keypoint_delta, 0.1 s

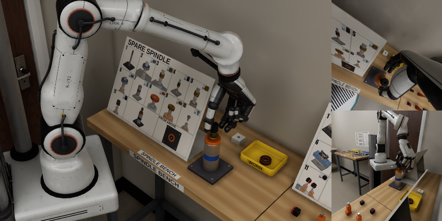R 168 901 1141, -31 91 -27, 68 41 60, 65, tips 21 23 177, 34 110 178, 9 110 178, -14 57 94, -30 55 85. Base. Camera 1078, 0 60 80, 100 -1 0

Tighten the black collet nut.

R501500511496498497502501502t500500500i500500500m500500500r500500500l500501499 B500500500
